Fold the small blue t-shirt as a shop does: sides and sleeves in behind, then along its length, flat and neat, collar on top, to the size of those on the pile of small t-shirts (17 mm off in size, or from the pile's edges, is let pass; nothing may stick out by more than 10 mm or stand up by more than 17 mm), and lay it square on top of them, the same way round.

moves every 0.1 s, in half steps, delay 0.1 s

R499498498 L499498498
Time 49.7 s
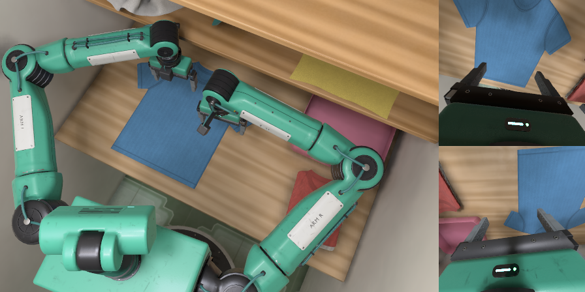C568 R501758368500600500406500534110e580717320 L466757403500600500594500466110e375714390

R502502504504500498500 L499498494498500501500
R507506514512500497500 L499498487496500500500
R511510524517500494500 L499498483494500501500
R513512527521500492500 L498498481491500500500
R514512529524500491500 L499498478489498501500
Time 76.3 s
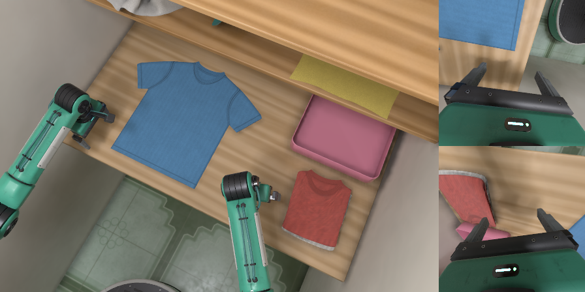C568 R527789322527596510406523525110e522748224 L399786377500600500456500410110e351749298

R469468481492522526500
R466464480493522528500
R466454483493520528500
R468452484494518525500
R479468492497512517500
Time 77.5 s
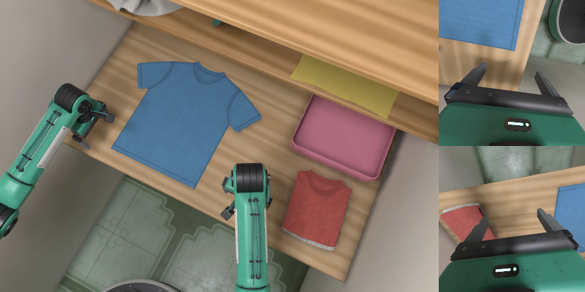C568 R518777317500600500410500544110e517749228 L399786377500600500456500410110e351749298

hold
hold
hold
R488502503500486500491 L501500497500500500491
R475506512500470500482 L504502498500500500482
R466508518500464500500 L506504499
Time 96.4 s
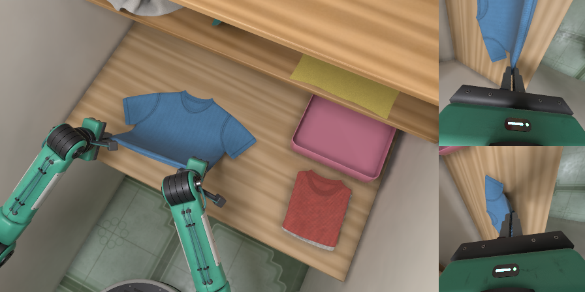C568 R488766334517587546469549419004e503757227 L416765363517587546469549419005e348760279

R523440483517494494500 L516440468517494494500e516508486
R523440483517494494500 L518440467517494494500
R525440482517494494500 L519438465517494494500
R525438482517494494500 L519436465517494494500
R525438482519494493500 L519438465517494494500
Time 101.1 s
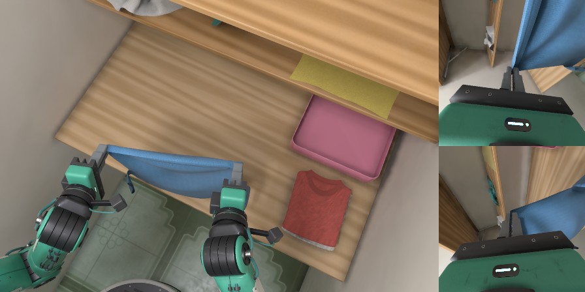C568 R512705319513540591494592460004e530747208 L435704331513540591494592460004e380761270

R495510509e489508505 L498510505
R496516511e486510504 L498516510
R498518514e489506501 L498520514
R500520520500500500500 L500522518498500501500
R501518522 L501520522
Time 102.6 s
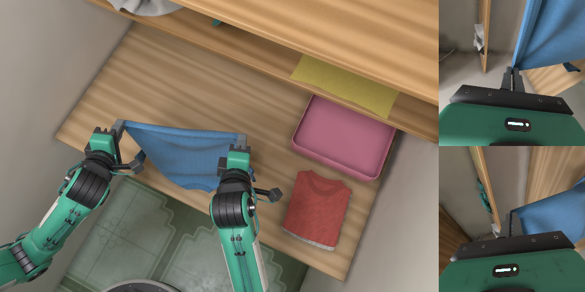C568 R515722345514543589493590457004e523749220 L439722357513544589494590457004e372761274

R505530544497500499500e489498527 L504530542498502501500
R505530544497500499500 L505532544497502499500
R505532544498500501500 L505534544496500500500
R505534544496500502500 L505534544
R507534543496500500500 L505534544498500501500
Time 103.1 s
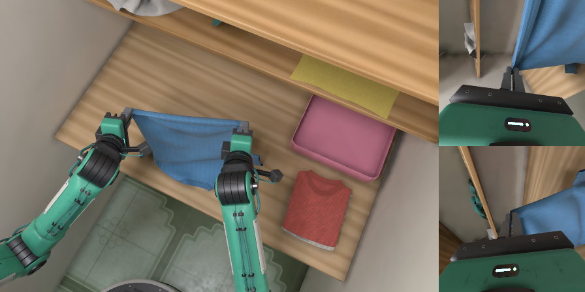C568 R517732358513546588493589454004e521748227 L441731369513546588493589454004e371760278

R508534545 L505534544496500500500
R506534546497500499500 L505536544496500500500
R505534544496500500500 L505536544496500500500
R504534542496500502500 L504536542496500500500
R504534542496500502500 L504534542496502500500
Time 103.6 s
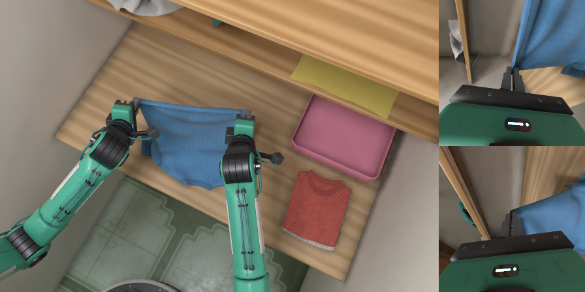C568 R519742371513550586493587451004e518745235 L442741382512550586493586450004e372757283

R506534541496500500500 L505534539496502502500
R505532539496500500500e481486540 L505534539496500502500
R505532539496500500500 L505534539496500500500
R506534537496502500500 L504532538496500500500
R505530535496502500500 L504532536496500500500
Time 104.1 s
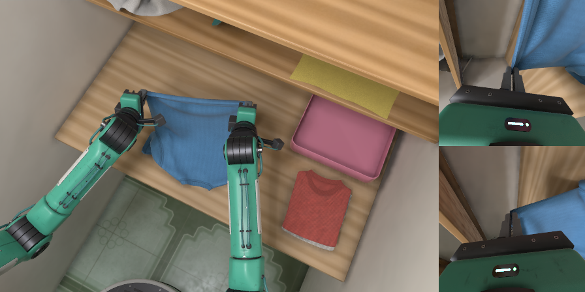C568 R521752383513553584492585447004e514741245 L444751394512554583492584447004e373754288

R505530533496500500500 L505532533496500500500
R505528533496500502500 L505530533496500500500
R506530531496500502500 L503530530496500502500
R503526530496500500500 L503526530496500502500
R504524527496500500500 L504526527496500500500
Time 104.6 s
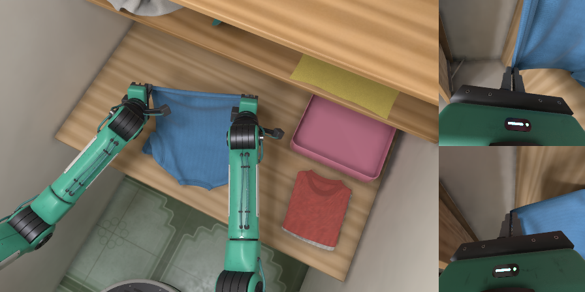C568 R522761391512557582492582444004e511737252 L445760403512557581492582444004e376751292

R503522525 L502524523
R504520522497500499500 L501522522498502501500
R502520519496500500500 L500518520496500502500
R501516517 L501516517
R502514514498502501500 L502514514497500499500
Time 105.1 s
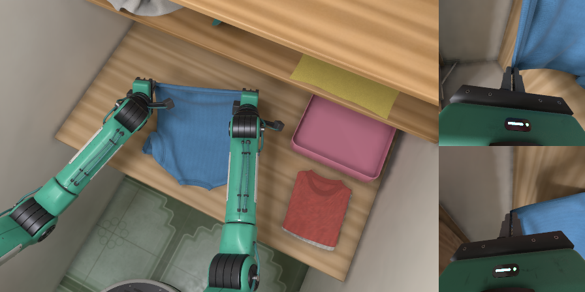C568 R523767399512560579492580441004e508730261 L446766410511560579491580441004e378747296

R501510511 L501512511
R500504504 L498504505
hold
hold
hold
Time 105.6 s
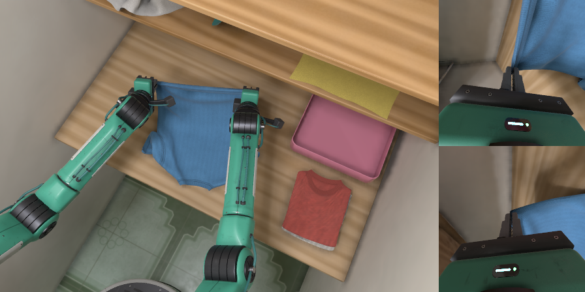C568 R524770401512560579491580441004e506727265 L447769412512560579491580440004e379746298

L499498498
hold
R498496496
L501498497
R499496494
hold
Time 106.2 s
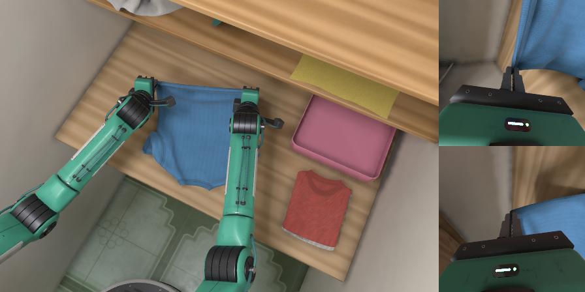C568 R524770401512560579491580441004e506727264 L447769412512560579491580440004e380745298

L499496498
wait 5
L498498496
R497496495 L497498495 B501500500
R497496493 L497498493 B503501500
R498498490 L497498493 B503501500
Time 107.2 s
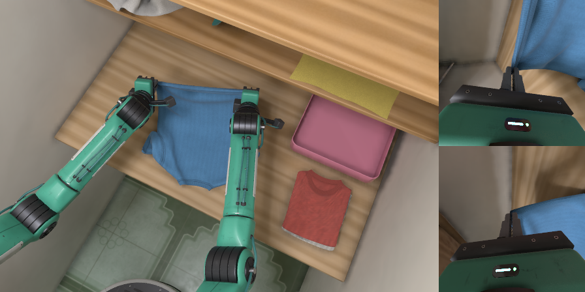C568 R524769401512560579491580441004e506728264 L447769412512560579491580440004e380746298

R496498491 L497498493 B504500500
R497496488 L496496491 B504500500
R496496486 L497496488 B505501500
R495498485 L496498486 B506501500
R493498486 L493498486 B507501500
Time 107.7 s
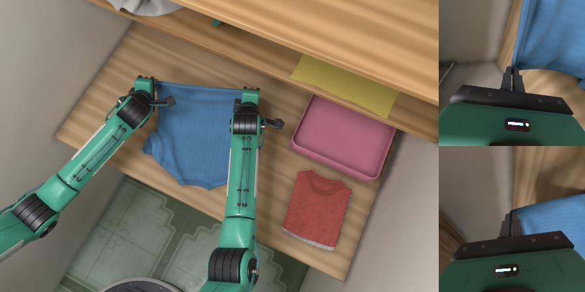C568 R524770400512560579491580441004e508731264 L447769412512560579491580440004e379747299

R495498485 L495498485 B507501500
R494498483 L494498483 B508501500
R495498480 L493496481 B508501500
R493496481500498500500 L493498481 B509501500
R492496477 L494498478 B510501500
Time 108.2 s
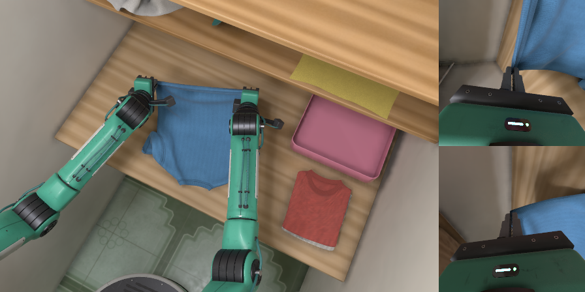C568 R524770401512560579491580441004e510735263 L447769412512560579491580440004e378750300

R492498477 L494498478 B511501500
R493498477 L494500478 B511501500
R493498475 L493498477 B511501500
R493498475 L493496475 B512502500
R492498473 L492498473 B513502500
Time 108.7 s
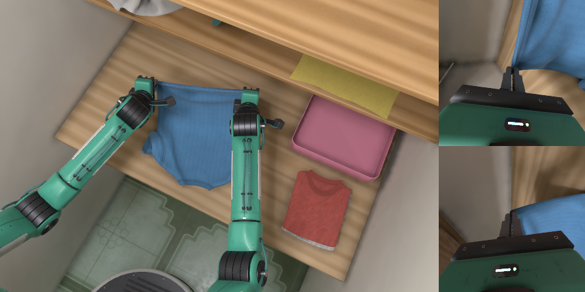C568 R524769400512560579491580440004e514739263 L447769412512560579491580440004e377753302

R490498474 L490500474 B513502500
R490498474 L492498473 B513501500
R491498471 L491498471 B514501500
R492498468 L491496471 B515502500
R492498468 L491498471 B515502499
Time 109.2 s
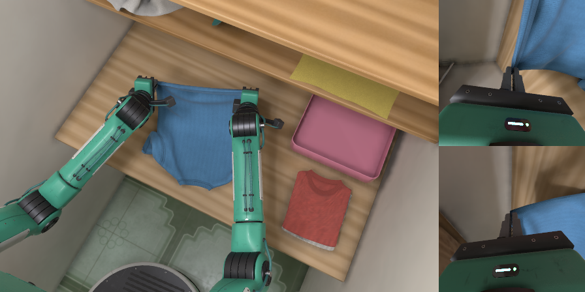C568 R524769400512560579491580440004e517744264 L447769412512560579491580440004e376757304

R489498472 L491498471 B515502499
R488498470e495516480 L489500468 B515502500
R489498468 L489498468 B516502500
R488498466 L489498468 B516502500
R491498467 L492498468 B517502500
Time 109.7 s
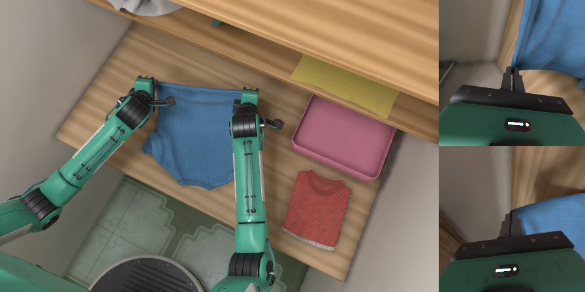C568 R524769400512560579491580441004e520749264 L447769412512560579491580440004e375760307

R491498467 L489498468 B517502500
R491498467 L488498466 B517502500
R489498468 L490498465e495510476 B517502500
R488498466 L490498465e497508475 B517502500
R490498465 L490498465 B517502500
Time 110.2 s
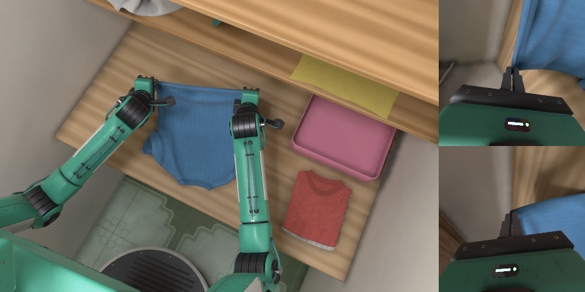C568 R524769401512560579491580441004e523752265 L447769412512560579491580440004e374763309

R490500465 L488498466 B517502500
R488498466 L488500466 B517502500
R488498466 L491498467 B518502500
R488498466 L490498465 B518502500
R488500466 L489498468 B517502500
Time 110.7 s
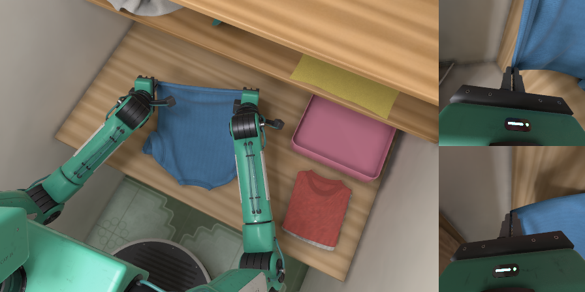C568 R524769400512560579491580441004e527755266 L447769412512560579491580440004e373766312

R488498466 L489498468 B517502499
R490496465 L488496466 B517502499
R491498467e496510478 L488500466 B517502500
R489498468e493510477 L489500468 B517502500
R487498468 L489498468 B516502500
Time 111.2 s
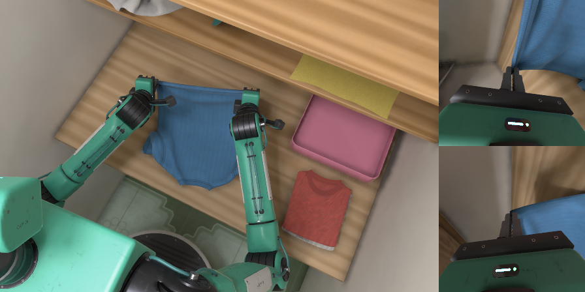C568 R524769400512560579491580441004e529758267 L448769412512560579491580440004e372767314

R489498468 L489498468 B516502500
R489498468 L489498468 B516502500
R492498468 L490498469 B516502500
R491500471 L491498471 B515502500
R489498472 L491500471 B515502500
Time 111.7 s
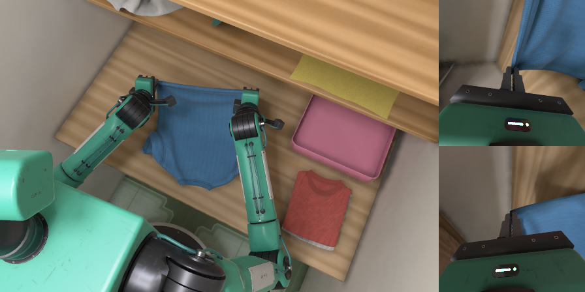C568 R524769400512560579491580441004e531759267 L448769412512560579491580440004e371768316

R488498470 L491498471 B514502500
R491498471 L491498471 B514502500
R492498473 L491498471 B514502500
R492498473 L490500474 B513501500
R493498475 L491500476 B512501500
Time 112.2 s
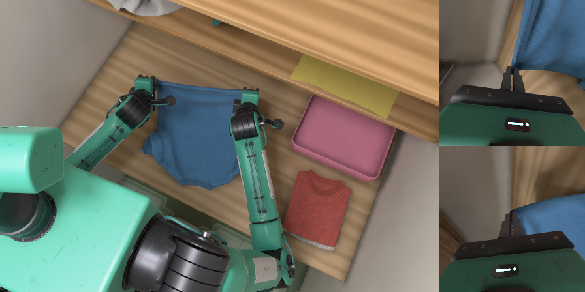C568 R524769401512560579491580441004e533759268 L448769412512560579491580440004e370769318

R493498475 L493496477 B512501500
R492498477 L493498477 B512502499
R492498479 L492498477 B511502500
R492500479 L492498479 B510501500
R492498479e493502486 L492500479 B510501500
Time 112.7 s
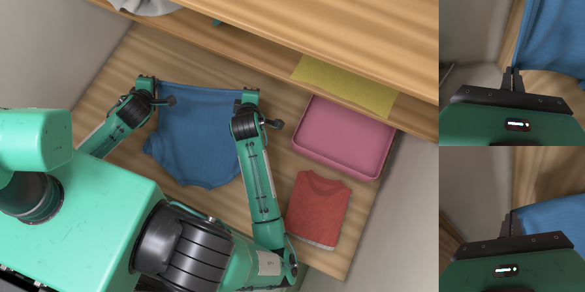C568 R525769401512560579491580441004e534760269 L448769413512560579491580440004e370769319

R493498481e494502487 L495498480 B509501500
R494498483e498502490 L494498483 B508501500
R494496483e499500489 L493498486 B508501500
R495498485e498500492 L493498486 B508501500
R494500487e498500492 L494500487 B507501500
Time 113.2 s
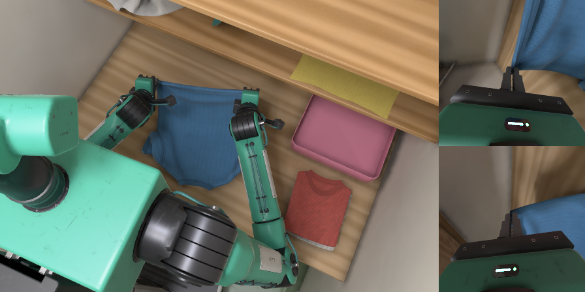C568 R524769400512560579491580441004e535760269 L448769412512560579491580440004e369769321

R495498489e499500494 L497500488 B505501500
R495496489e499498494 L497498488 B505500500
R495496489e500498496 L495498489 B504500500
R498500490e498500496 L496498491 B504500500
R497500493
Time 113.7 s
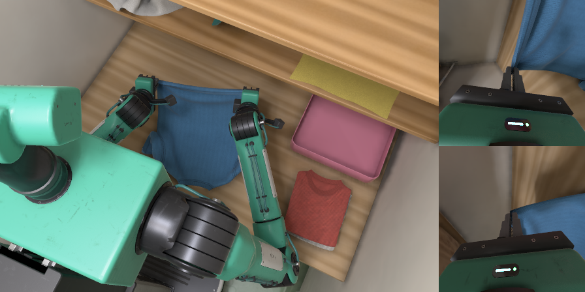C568 R525769401512560579491580441004e536760269 L448769413512560579491580440004e369769321

L496498495 B502501500
R498498496
R496498497
hold
hold
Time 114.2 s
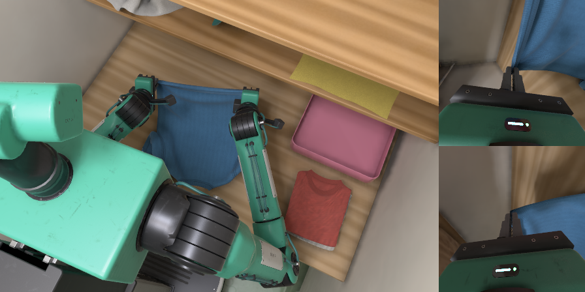C568 R524769401512560579491580441004e535760269 L448769413512560579491580440004e369769321

hold
hold
R495504504 L495504503
R493510508498498501500 L494510505
R495514513 L495514509497500499500
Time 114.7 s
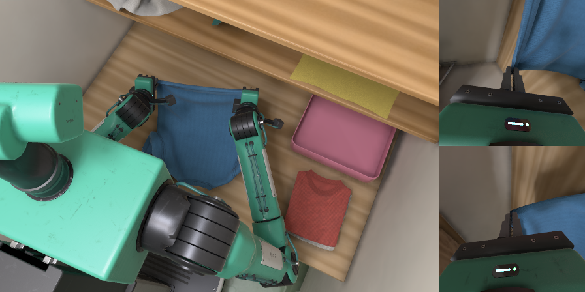C568 R524771402512561579491580440004e535760270 L447770413512560579491580440004e368769322

R499516516497500499500 L500516513
R501518517497500499500 L501518517498500501500
R502520519 L502520519498500501500
R503522521496500502500 L501522522496500500500
R501524522494500501500 L501524522494500501500
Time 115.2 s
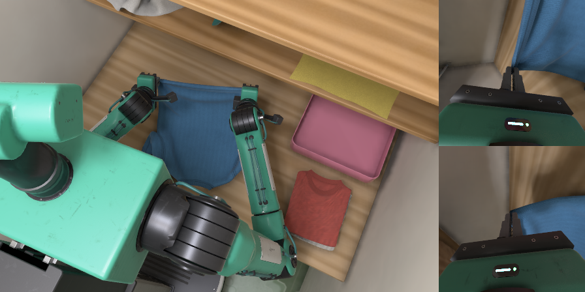C568 R524776407512562578491578439004e535761274 L448775418512562577491578438004e368769324

R502526523494500501500 L502526523494500501500
R503528525492500502500 L503528525492500502500
R503528525489500501500 L503528525490500502500
R503528525489500501500 L503530525489500501500
R505530524487500501500 L503532525487500501500
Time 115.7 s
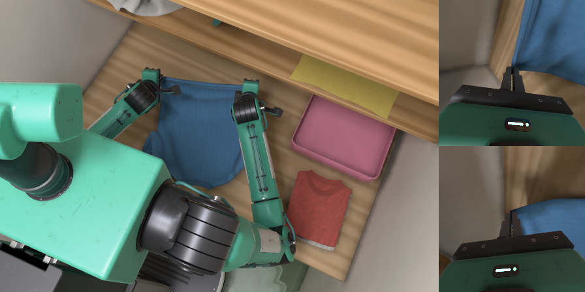C568 R525785414511569572490572432004e534761284 L449784426511569571490572432004e372769331

R503530525486500502500 L502530523487500501500
R503530525486500502500 L502530523487500501500
R504532522486500502500 L502532523486500502500
R502532523484500503500e489496547 L504532522481500502500
R502530523481500502500 L504530522479500503500
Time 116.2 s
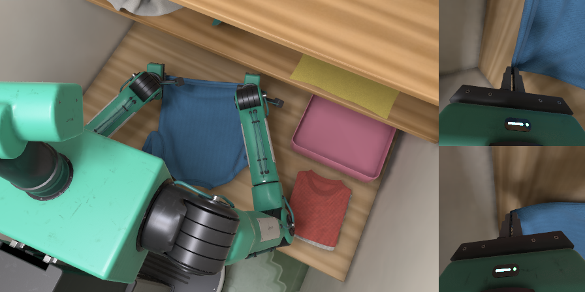C568 R526794422509579561488562422004e533759296 L450793433509579561488562422004e376768339

R504530522477500502500 L503530521478500504500
R505530520473500504500 L502530519473500504500
R505528520471502505500 L501530522471500505500
R502528519469500504500 L501528522469500506500
R502526519469500504500 L502526519469500504500
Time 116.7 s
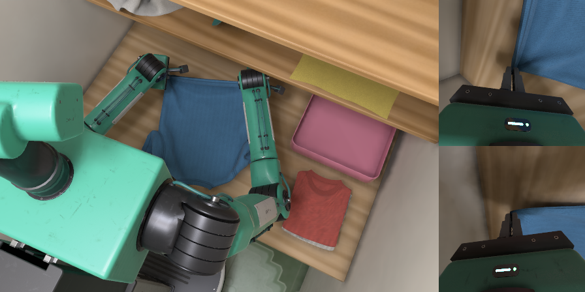C568 R528803428506592539487540409003e532754313 L451802439505592539486540409004e384766350

R501522517469500506500 L503522516469500504500
R502520514469500506500 L500522513469500506500
R501520513470500503500 L501520511471500505500
R501518511473500504500 L502516508475500503500
R500514509475500503500 L502514508477500502500
